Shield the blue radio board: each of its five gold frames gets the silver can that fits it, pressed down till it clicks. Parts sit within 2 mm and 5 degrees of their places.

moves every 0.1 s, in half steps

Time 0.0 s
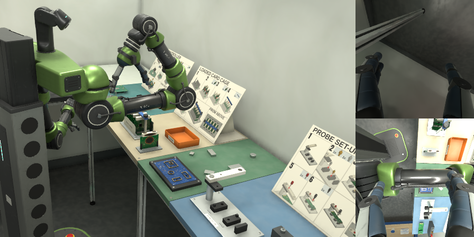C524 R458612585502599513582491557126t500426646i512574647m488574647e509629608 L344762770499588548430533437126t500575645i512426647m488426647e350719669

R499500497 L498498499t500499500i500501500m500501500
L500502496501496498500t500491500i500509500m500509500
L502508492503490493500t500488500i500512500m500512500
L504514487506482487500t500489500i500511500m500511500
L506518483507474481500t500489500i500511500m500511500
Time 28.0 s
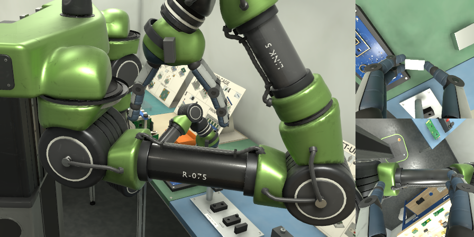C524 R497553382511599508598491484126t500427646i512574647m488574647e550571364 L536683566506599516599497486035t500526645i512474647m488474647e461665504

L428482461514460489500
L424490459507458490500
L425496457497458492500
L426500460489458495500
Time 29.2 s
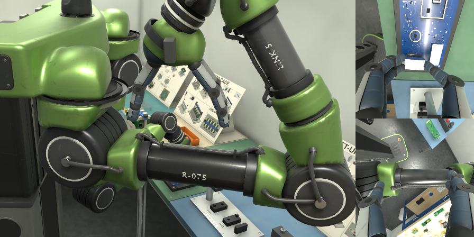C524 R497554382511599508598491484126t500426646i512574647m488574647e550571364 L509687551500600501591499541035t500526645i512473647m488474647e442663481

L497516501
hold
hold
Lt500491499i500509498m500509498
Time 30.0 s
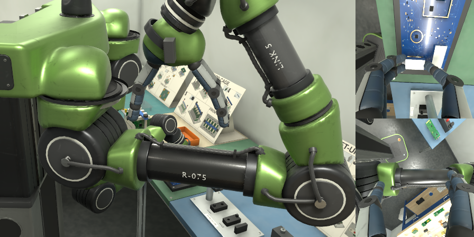C524 R497554382511599508598491484126t500426646i512574647m488574647e550571364 L509689551500600500591500541035t500527646i512474647m488475647e442663481

L498508504
L496508503
hold
hold
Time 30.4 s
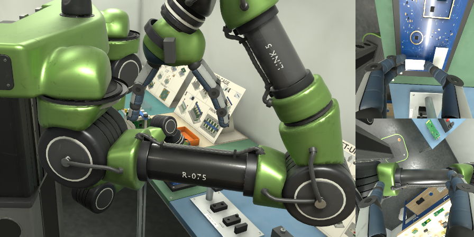C524 R497554382511599508598491484126t500426646i512574647m488574647e550571364 L508690552499600500591500542035t500527646i512474647m488475647e442663481

L498500499
hold
hold
Lt500495499i500504499m500504499
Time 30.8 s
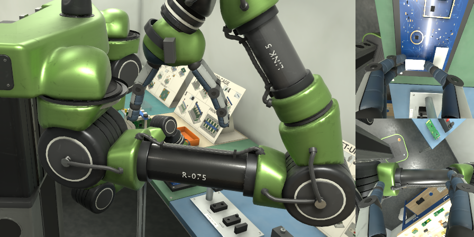C524 R497554382511599508598491484126t500426646i512574647m488574647e550571364 L508690552499600500591500542036t500527646i512474647m488475647e442663481

L497498501t500501500i500501500m500501500
Lt500502500i500498500m500498500
L499494502t500503500i500497500m500497500
L499484502499500502500t500503500i500496500m500496500
L496474500498500504500t500505500i500495500m500495500
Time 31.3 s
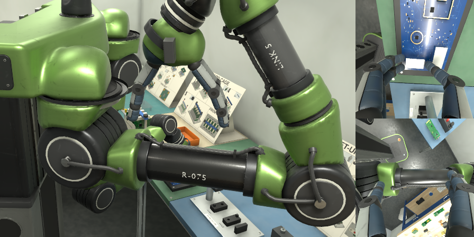C524 R497554382511599508598491484126t500426646i512574647m488574647e550571364 L508689552499600500591501542042t500530646i512471647m488471647e442663481

L478474490496500509500i500497500
L460482481493500514500t500502500m500498500
L457494479493500514500
L468502484495500511500
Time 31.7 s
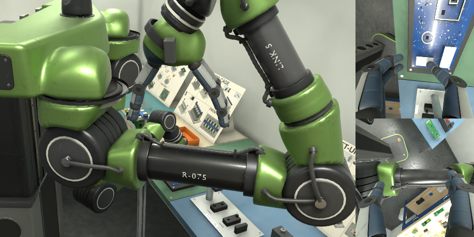C524 R497554382511599508598491484126t500426646i512574647m488574647e550571364 L503686549492600497590508542047t500533646i512468647m488469647e442663481

L482510491
L493516497
L496518500
L497520501
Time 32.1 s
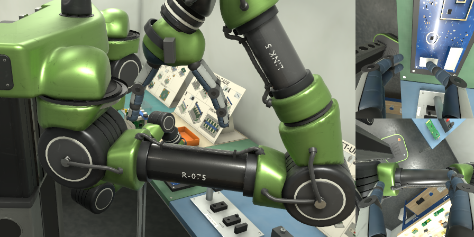C524 R497554382511599508598491484126t500426646i512574647m488574647e550571364 L502687548492600497590509542046t500532645i512468647m488469647e441663480

L496520500
L496518500t500501500
L496508498
L496496498
